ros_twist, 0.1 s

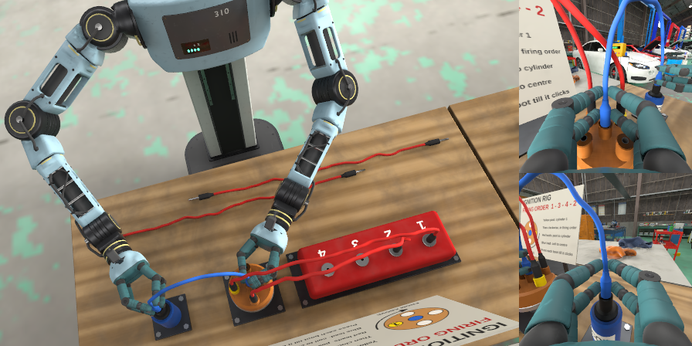R 671 -279 952, 91 41 -1, 41 -91 -1, 3, tips 19 -9 131, 19 10 131, -19 14 131, -19 -13 131. L 673 -66 944, 74 -67 -1, -67 -74 0, 2, tips 19 9 131, 19 -9 131, -19 -13 131, -19 13 131. Base. Camera 907 -48 1878, -45 7 -89, 27 96 -6

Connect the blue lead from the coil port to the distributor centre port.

right_twist: {linear: {x: -0.003, y: 0.003, z: 0.000}, angular: {x: 0.00, y: 0.00, z: 0.00}}
right_gripper: {position: 0.019}
right_thumb: {thumb_x: 0.000, thumb_y: -0.031, thumb_z: 0.005}
right_index: {index_x: 0.000, index_y: 0.041, index_z: 0.006}
right_middle: {middle_x: 0.000, middle_y: 0.033, middle_z: 0.005}
right_ring: {ring_x: 0.000, ring_y: -0.035, ring_z: 0.006}
left_twist: {linear: {x: 0.000, y: 0.000, z: 0.000}, angular: {x: 0.00, y: 0.00, z: 0.00}}
left_gripper: {position: 0.020}
left_thumb: {thumb_x: 0.000, thumb_y: 0.033, thumb_z: 0.004}
left_index: {index_x: 0.000, index_y: -0.044, index_z: 0.006}
left_middle: {middle_x: 0.000, middle_y: -0.036, middle_z: 0.005}
left_ring: {ring_x: 0.000, ring_y: 0.037, ring_z: 0.006}
cmd_vel: {linear: {x: 0.000, y: 0.000}, angular: {z: 0.00}}
